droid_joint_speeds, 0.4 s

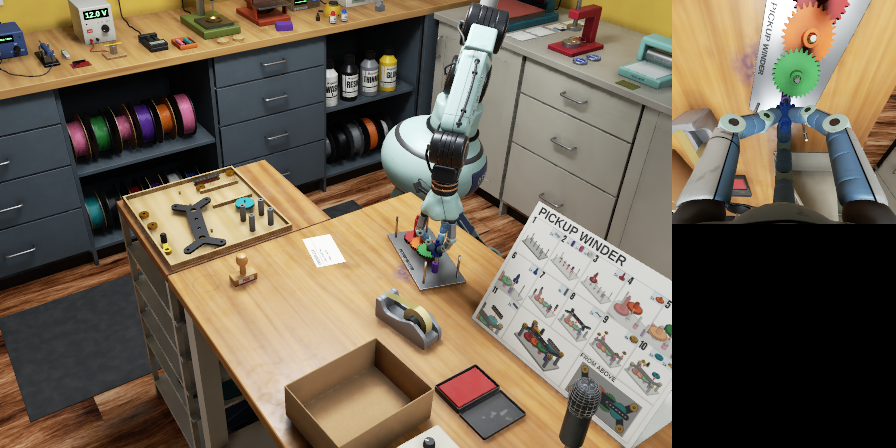R joints 78 41 83 11 52 -114, 104 -575 893, 0 -2 -100, 86 50 -1, 9, tips 0 -12 146, 12 7 146, -10 6 146. Torso joints 233. Base. Camera 481 -1831 1824, -38 74 -56, 89 46 1

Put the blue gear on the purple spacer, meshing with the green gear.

[0.00, 0.01, 0.01, 0.00, -0.01, 0.00, 1.00, 0.000, 0.000, 0.000, 0.000, 0.000, 0.000, 0.000, 0.000, 0.000, 0.000, 0.000, 0.000, 0.000]
